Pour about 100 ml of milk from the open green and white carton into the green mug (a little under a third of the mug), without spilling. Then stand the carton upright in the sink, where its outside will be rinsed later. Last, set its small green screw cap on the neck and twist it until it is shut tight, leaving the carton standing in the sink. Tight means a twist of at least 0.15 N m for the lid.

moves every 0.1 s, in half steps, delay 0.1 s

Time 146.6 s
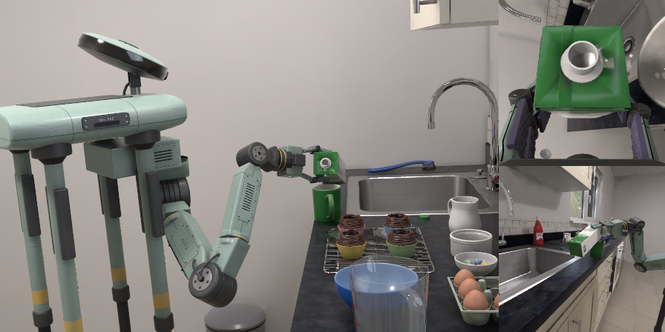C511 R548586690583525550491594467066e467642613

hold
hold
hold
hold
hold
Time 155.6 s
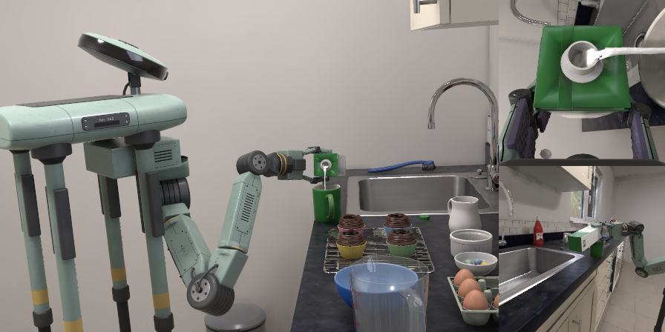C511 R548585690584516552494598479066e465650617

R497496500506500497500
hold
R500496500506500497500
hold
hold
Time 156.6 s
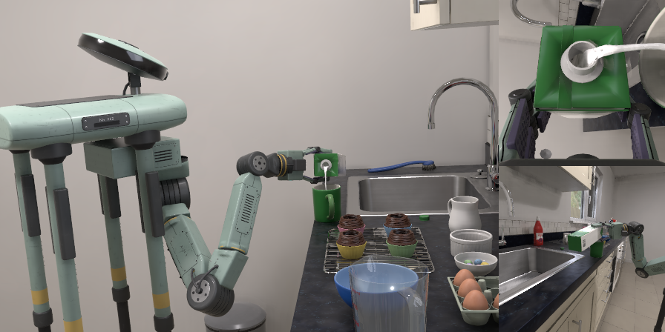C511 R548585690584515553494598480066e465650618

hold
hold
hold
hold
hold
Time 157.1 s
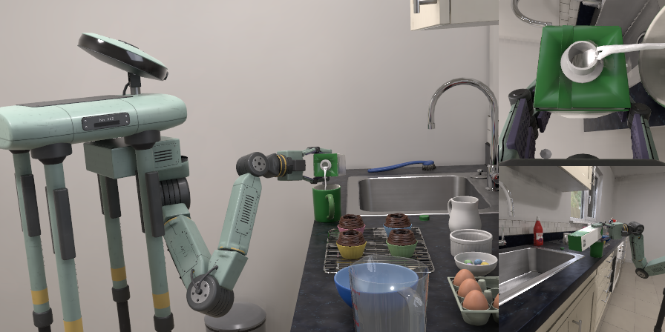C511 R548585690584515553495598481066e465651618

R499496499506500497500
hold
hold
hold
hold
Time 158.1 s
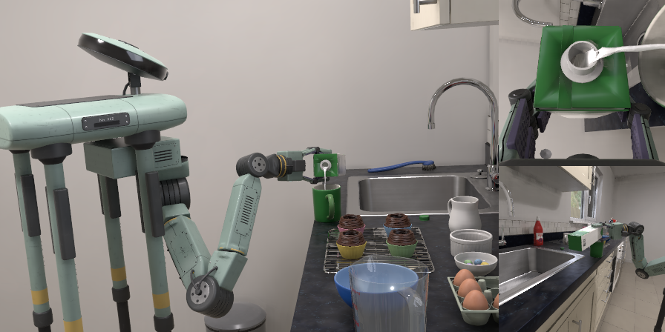C511 R548585690584514553495598481066e464652618

hold
hold
hold
hold
hold
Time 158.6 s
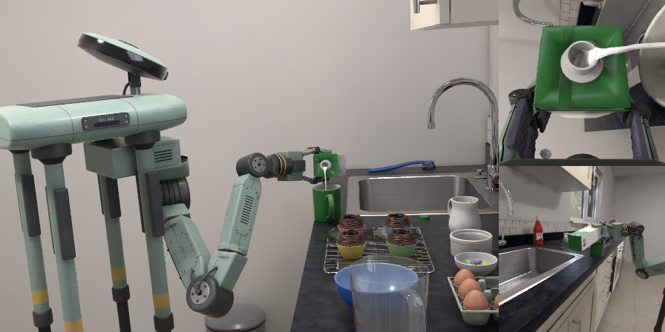C511 R548585690584514553495598481066e464652618

R499496499497500500500
R499494499490500502500
R499494499487500502500
R499496499489500501500
R499496499493500499500
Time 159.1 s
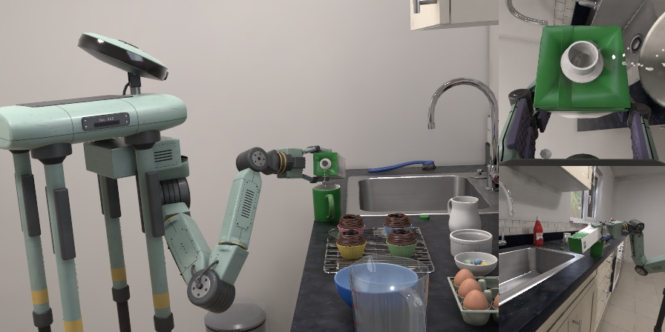C511 R548585690583521552493596473066e466646615

R500496497496500499500
R499496499499500499500
hold
hold
hold
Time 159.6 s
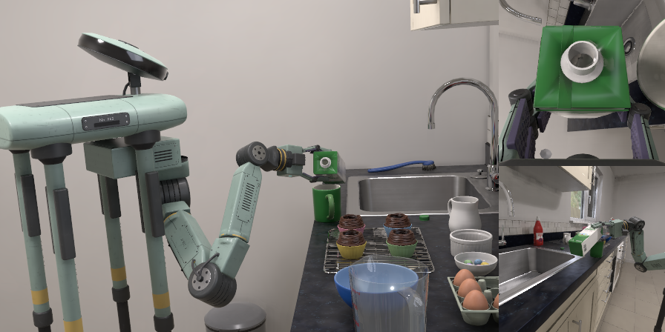C511 R548585690583525550492594467066e467642613

hold
hold
hold
hold
hold
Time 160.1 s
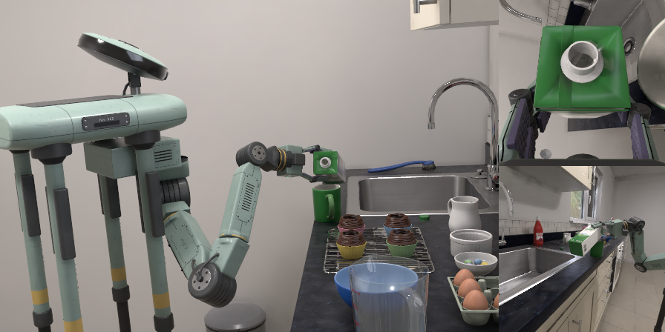C511 R548585690583525550492594467066e467642613

hold
hold
R500496500511500497500
R500496500518500495500
R499496501520500493500
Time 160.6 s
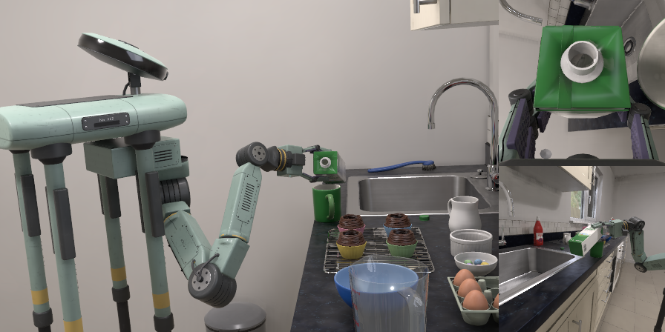C511 R548585690583525550492594467066e467643613

R499496501518500495500
R499498501517500496500
R500498500514500497500
R500496500510500495500
hold
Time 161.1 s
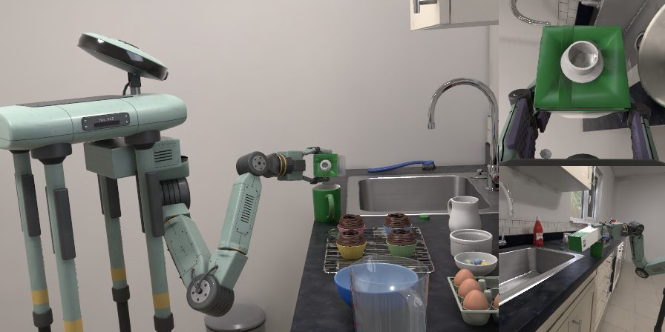C511 R548585690584515553494598481066e465651618

hold
hold
hold
R499496499499500499500
R499496499492500500500
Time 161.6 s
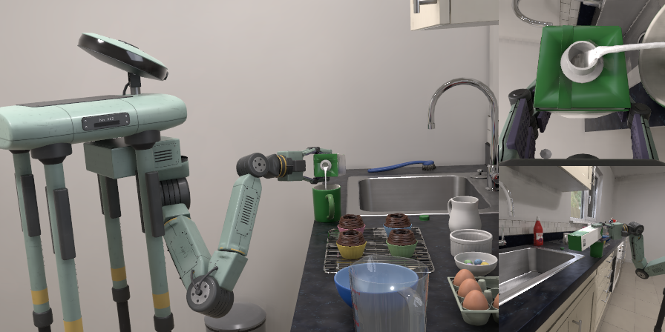C511 R548585690584514553495598482066e465652618

R499496499487500502500
R499494499487500502500
R499496499487500502500
R498496496487500502500
R500496497487500502500
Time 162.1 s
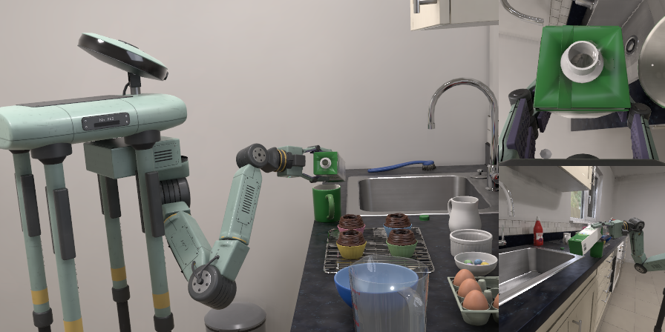C511 R548585690583524550492594468066e467642613

R499494499490500499500
R499494499496500499500
R499496499
hold
hold
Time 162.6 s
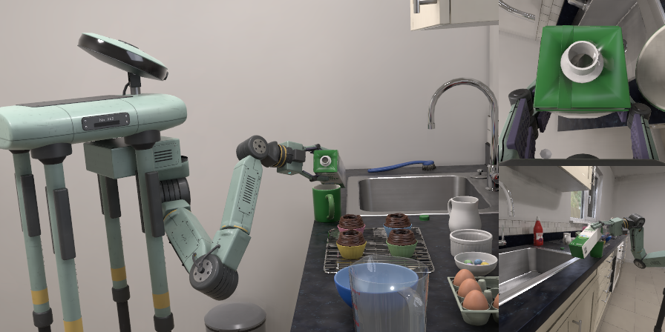C511 R548585689582531548489591459066e469636610

hold
hold
hold
hold
hold
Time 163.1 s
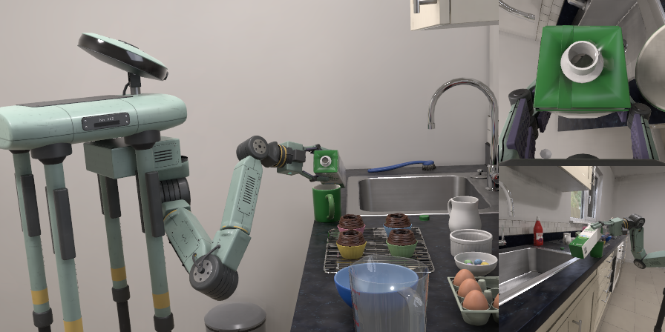C511 R548585689582531548489591459066e469636610

hold
hold
hold
hold
R499492499501500499500
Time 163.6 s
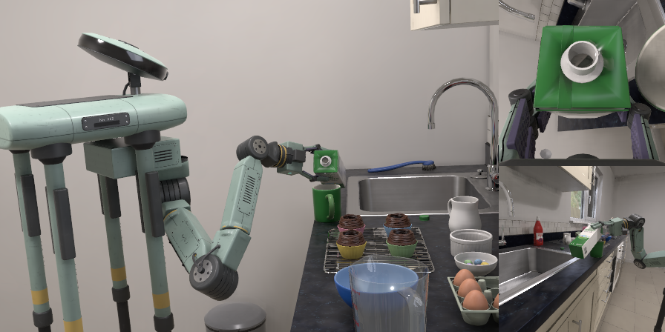C511 R548585689582531548489591459066e469636610

R499488499496500499500
R499484499492500500500
R499480499487502502500
R499476499485502502500
R500474500482500502500
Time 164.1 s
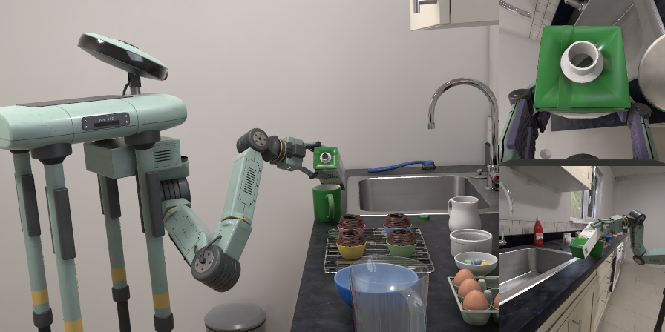C511 R548583689581537544487586451066e471627608

R501474499482500502500
R500474500482500502500
R503476500482500502500
R506478500479500502500
R511480499479500502500
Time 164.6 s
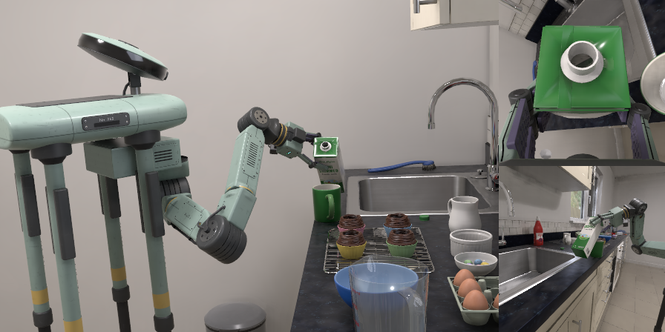C511 R548577689579550535483574434066e476608605

R516480501479498502500
R523480505479498502500
R530480509479496502500
R536478511479496502500
R539480511480496504500
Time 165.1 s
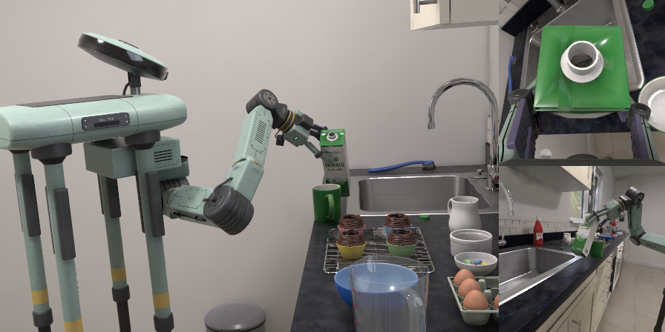C511 R554573690576561524481556419066e482591609

R542482514479498502500
R543486515479498502500
R545488514477498501500
R545492514479496502500
R546496518478498504500
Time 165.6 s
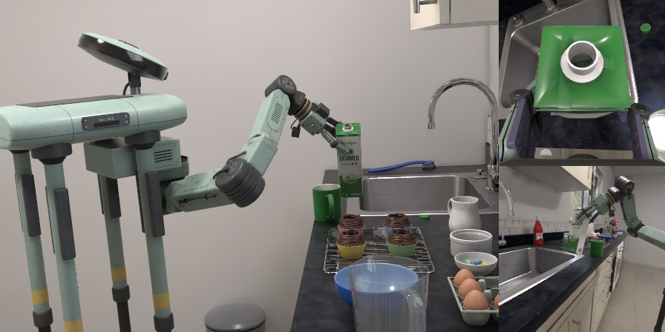C511 R566571694572569511481536409066e490577617

R549500523476498503500
R551500527477498501500e538460559
R552500526479498502500e538468559
R551506525479498502500e535472559
R548514522480496501500e531482552
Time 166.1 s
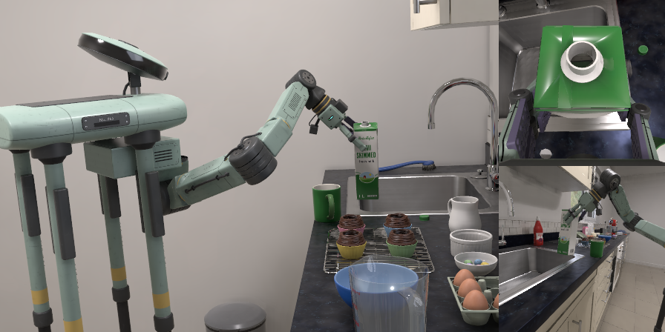C511 R578571699569573498481516403066e498567630

R533532517486496501500e523500532
R517548508493498499500e515514511
R506558503e510526495
R500558500
R499554499
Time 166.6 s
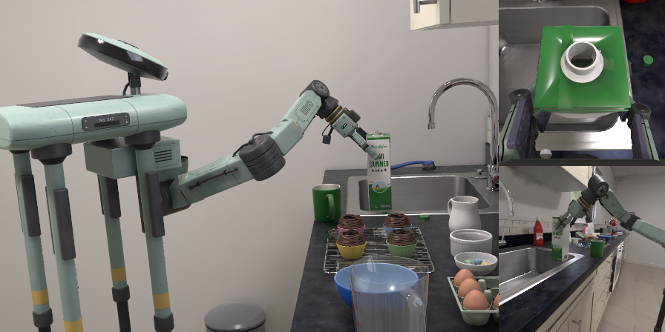C511 R588582703568573489482502402066e503568636

R499544499
R499530499
R497520500
R497508500
R497500500
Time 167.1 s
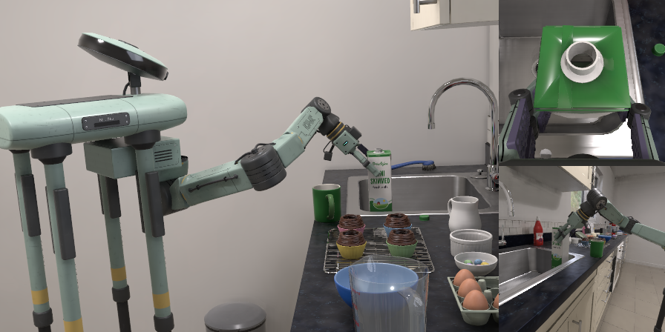C511 R588593703567573490482502402066e504574633

hold
R497494500499500499500
R497496500497500500500
R497502500
R497510500499500499500
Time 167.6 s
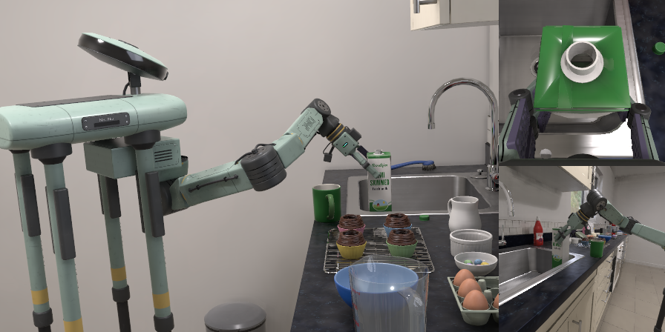C511 R588594703567574489482501402066e504574634

R497522500
R497532497
R496542499499500501500
R497546500
R499550501e504532493
